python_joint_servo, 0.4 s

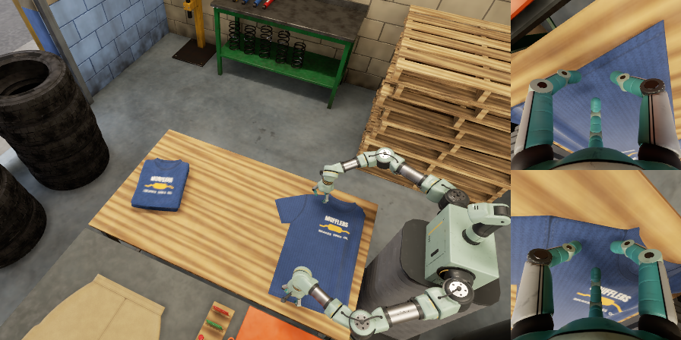R joints 84 36 -108 67 -109 81 8, 591 -299 47, -1 0 -100, -100 0 1, 50, tips 0 -33 147, 29 17 147, -29 17 147. L joints 71 37 -81 66 -133 98 -1, 591 308 46, -1 1 -100, 100 0 -1, 50, tips 0 33 147, 29 -17 147, -29 -17 146. Torso joints 407. Base. Camera 681 802 1604, 18 -58 -80, -94 -34 4
right.servo_j([1.458, 0.627, -1.879, 1.169, -1.909, 1.409, 0.138])
right.gripper.move(0.050)
right.move_thumb(0.000, -0.033, 0.147)
right.move_index(0.029, 0.017, 0.147)
right.move_middle(-0.029, 0.017, 0.147)
left.servo_j([1.236, 0.648, -1.416, 1.157, -2.321, 1.710, -0.012])
left.gripper.move(0.050)
left.move_thumb(0.000, 0.033, 0.147)
left.move_index(0.029, -0.017, 0.147)
left.move_middle(-0.029, -0.017, 0.146)
torso.move(0.407)
base.move(0.000, 0.000, 0.000)

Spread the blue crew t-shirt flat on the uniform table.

right.servo_j([1.433, 0.591, -1.871, 1.087, -1.896, 1.394, 0.100])
left.servo_j([1.227, 0.609, -1.414, 1.075, -2.317, 1.679, -0.039])
left.move_index(0.029, -0.017, 0.146)
